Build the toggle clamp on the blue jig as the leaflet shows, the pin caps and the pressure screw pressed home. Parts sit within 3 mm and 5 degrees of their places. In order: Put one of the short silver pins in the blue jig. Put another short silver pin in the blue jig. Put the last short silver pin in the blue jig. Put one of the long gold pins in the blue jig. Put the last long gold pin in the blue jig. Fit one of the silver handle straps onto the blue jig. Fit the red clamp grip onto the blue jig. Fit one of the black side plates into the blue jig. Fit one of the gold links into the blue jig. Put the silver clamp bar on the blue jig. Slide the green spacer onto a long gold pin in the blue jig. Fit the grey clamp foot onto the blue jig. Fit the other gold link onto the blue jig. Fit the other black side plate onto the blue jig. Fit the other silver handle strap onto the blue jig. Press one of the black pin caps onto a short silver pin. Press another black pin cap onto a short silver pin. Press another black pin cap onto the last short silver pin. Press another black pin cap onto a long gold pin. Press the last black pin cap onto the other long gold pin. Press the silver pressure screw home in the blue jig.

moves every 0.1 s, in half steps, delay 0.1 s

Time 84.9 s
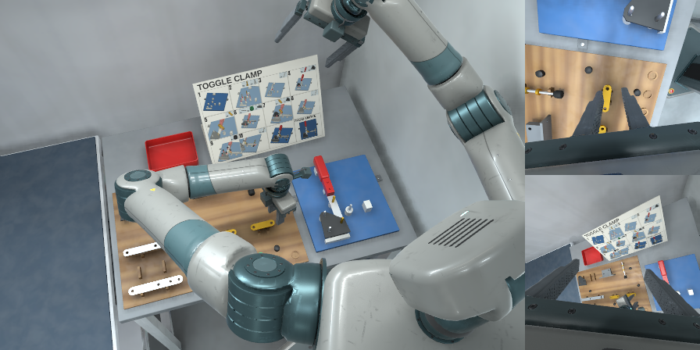C559 R521686447460587529588545486128e606673386 L505801392500600500548500412036e429713364

L445524495500544500500
L459532496500532500500
L476536496
L490530497
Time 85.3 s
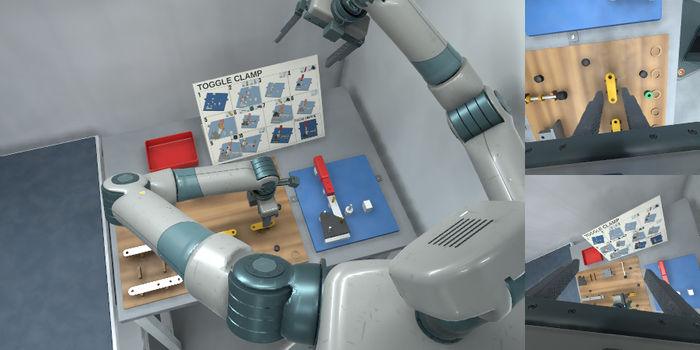C559 R521686447460587529588545486128e606673386 L497805392500600500528500404036e423710360

L498520498
L502508498502502500500
hold
hold
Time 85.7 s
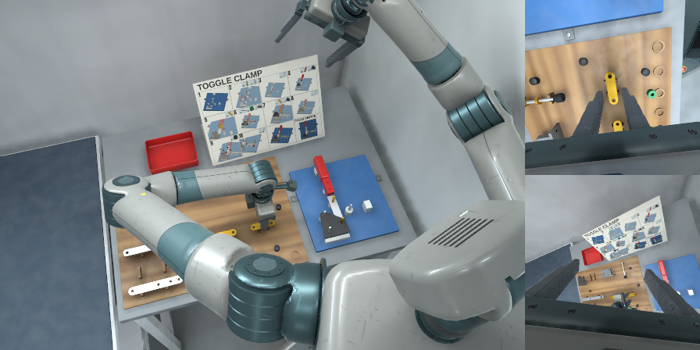C559 R521686447460587529588545486128e606673386 L496808392500600500525500403036e423711359

hold
L502508498
L502520500
L502534500
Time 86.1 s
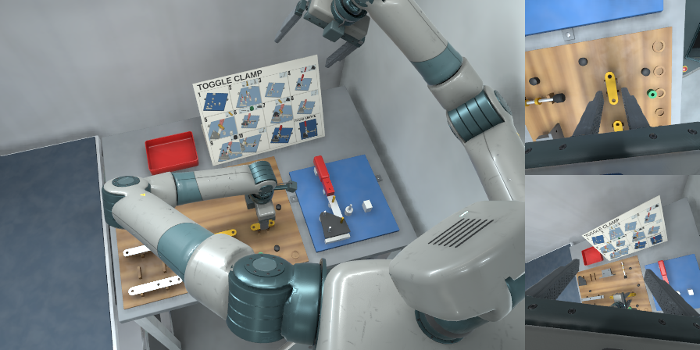C559 R521686447460587529588545486128e606673386 L496809392500600500525500403036e423711359

L502544500
L502544500
L500538500
L500524498
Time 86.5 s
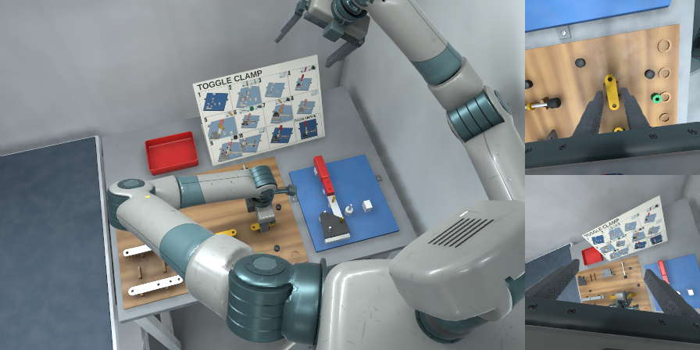C559 R521686447460587529588545486128e606673386 L496815392500600500525500403036e425714359

hold
hold
L502498498500500500464
hold
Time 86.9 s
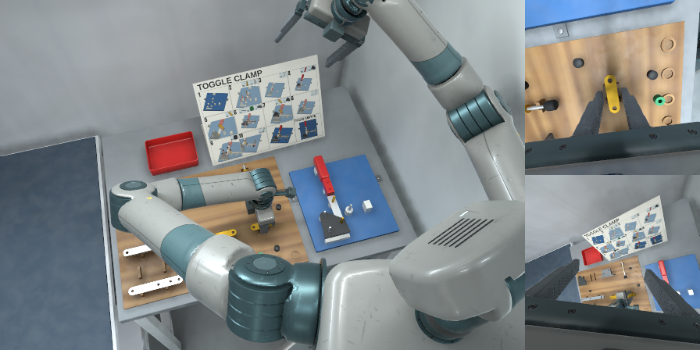C559 R521686447460587529588545486128e606673386 L496818393500600500525500403036e426716358

hold
hold
L502496498
L502486498
L504472498
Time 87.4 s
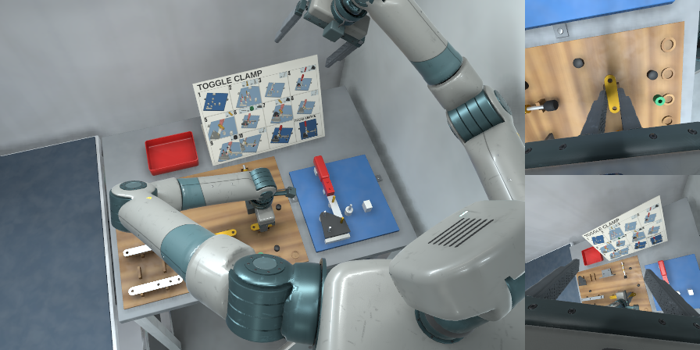C559 R521686447460587529588545486128e606673386 L496818393501600500525500403022e426716358

L508444499500502502500
L516422503500506502500
L545412510500516500500e516468539
L578416517500526500500
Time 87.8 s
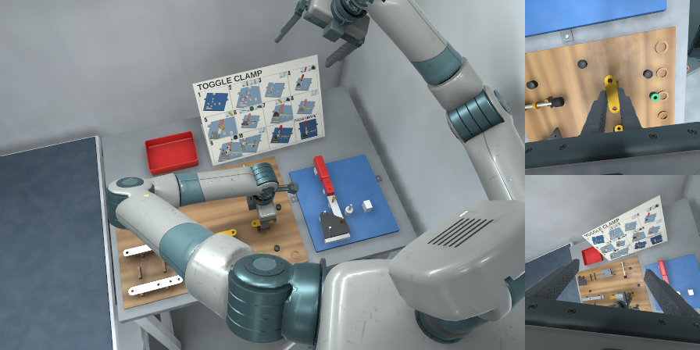C559 R521686447460587529588545486128e606673386 L497810393500600500523500403022e425713359

L609436524498536500500
L629456530500544500500
L640474533500548502500
L646482535500550500500
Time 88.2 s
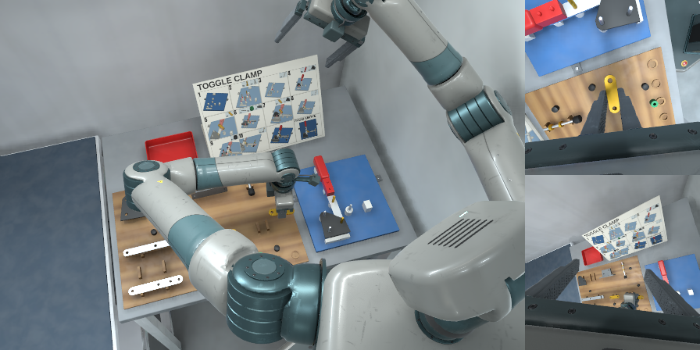C559 R521686447460587529588545486128e606673386 L513800397500600500504500400022e433711369

L646486533500548500500
L646488533502548500500
L646488533502548500500
L642490533502548500500e634498558
